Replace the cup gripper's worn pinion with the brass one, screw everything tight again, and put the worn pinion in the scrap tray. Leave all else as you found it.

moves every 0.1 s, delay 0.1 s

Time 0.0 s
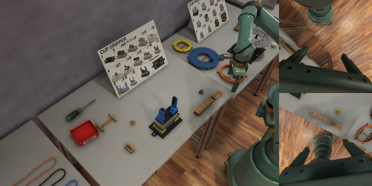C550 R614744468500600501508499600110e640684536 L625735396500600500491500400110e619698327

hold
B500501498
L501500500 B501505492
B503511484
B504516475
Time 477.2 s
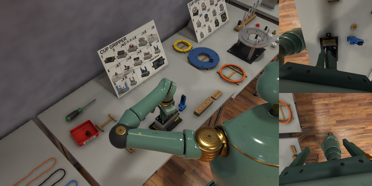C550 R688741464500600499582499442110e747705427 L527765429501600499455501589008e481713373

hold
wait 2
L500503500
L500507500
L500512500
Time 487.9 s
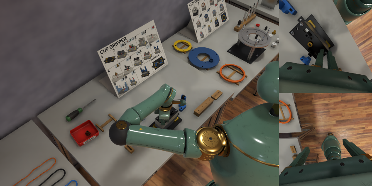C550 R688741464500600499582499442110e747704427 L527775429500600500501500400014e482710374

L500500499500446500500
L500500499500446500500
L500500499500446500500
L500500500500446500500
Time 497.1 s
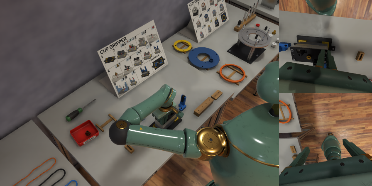C550 R688741464501600499582499442110e747705427 L527775429500600500419500442008e482709374

hold
L500499500500476500514
L500499501500453500506
L500499500500447500500
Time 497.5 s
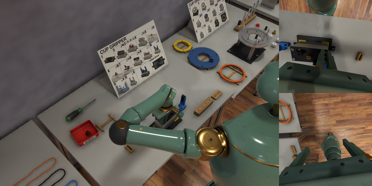C550 R688741464500600499582499442110e747705427 L527775429500600500427500431021e482709374

L500500500500447500500e500501500
L500500499500447500500
L500499499500446500500
L500500499500446500500
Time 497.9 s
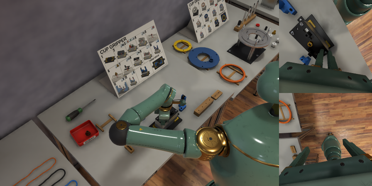C550 R688741464500600499582499442110e747704427 L527775429500600500501500400014e482710374

L500500500500446500500
L500500500500447500500
L501500499500446500500e500501500
L501500499500446501500
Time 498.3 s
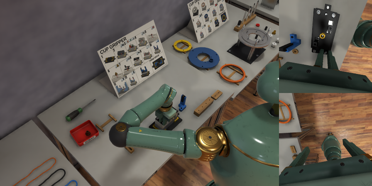C550 R688741464500600499582499442110e747704427 L527775429500600500574500433014e481712374

L500500500500446501500
L500500500501447500500
L500500500501447500500
L500499500500446500500
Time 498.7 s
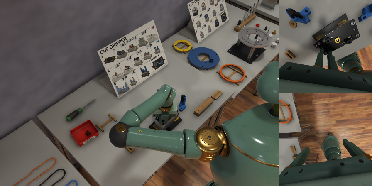C550 R688741464500600499582499442110e747705427 L528775429500600500600500510014e481713374

L500499500500446500500e501501502
L500500500500446500500
L500500500500446499500
L500500500500446499500
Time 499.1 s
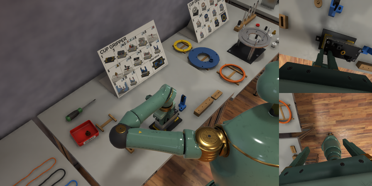C550 R688741464500600499582499442110e747705427 L528775429500600500560500580014e481714374

L500499499500447500500
L501499499500447500500
L501500500500450500500e500500501
L500500500500469500500
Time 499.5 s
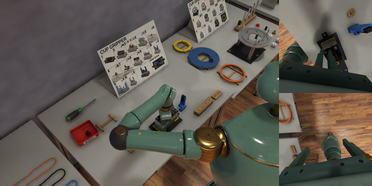C550 R688741464500600499582499442110e747705427 L528775430500600500481500598014e481717373

L500499500500494500486
L500500499500522500500
L499500499500544500500
L499500500500552500500
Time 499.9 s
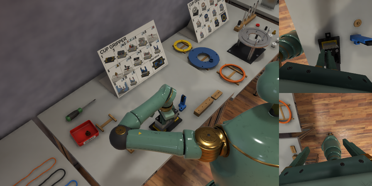C550 R688741464500600499582499442110e747705427 L528775430500600500469500595008e481716373

L499500500500553500500
L500500501500554501500
L500500501500554501500
L500500501501553500500e500494500
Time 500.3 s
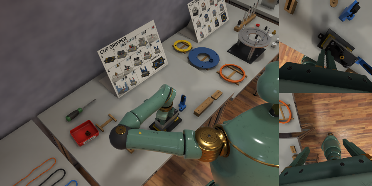C550 R688741464500600499582499442110e747705427 L528775429500600499549501587008e481715374

L500500501501554499500
L500500501501554500500
L500500501501554500500
L500500501500554500500
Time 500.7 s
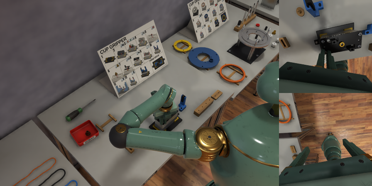C550 R688741464501600499582499442110e747705427 L528775428500600500597500523008e481713374

L500500501500555500500
L501500501501555500500
L501500501501554499500e500495499
L501499501500554499500
